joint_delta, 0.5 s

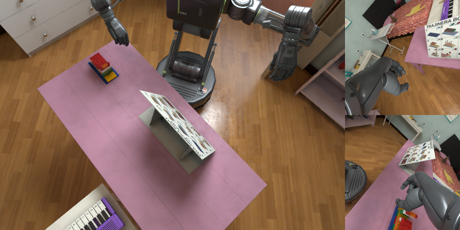R joints 108 98 -93 132 111 -64 -28, 317 -298 208, 0 0 -100, 50 87 0, 19, tips 15 23 124, 15 70 126, 7 44 74, -10 40 66, -21 39 59. L joints 97 79 -40 111 81 -109 39, 390 428 408, 0 0 -100, -97 -25 0, 26, tips 15 -26 124, 21 -67 126, 4 -67 125, -12 -68 122, -28 -70 109. Torso joints 214. Base. Camera 1014 186 1223, -35 -9 -93, -32 95 3

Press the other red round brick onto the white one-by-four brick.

done
